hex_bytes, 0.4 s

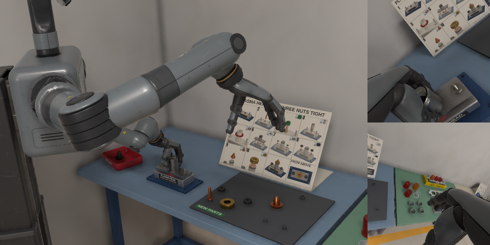R 145 414 1038, 0 100 0, 99 0 16, 96, tips 17 -13 122, 29 106 123, 6 107 125, -18 107 121. L -95 790 1614, 0 100 -1, -64 0 -77, 34, tips 17 -22 123, 26 -72 125, 6 -72 124, -13 -40 62. Camera 853, -2 35 93, 100 7 0

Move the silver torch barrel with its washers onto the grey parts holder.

8008008008008008000008008008008008008008008008008008008008027FE7C8800800800CCD8008008008008008008008008007FF7FF7E9
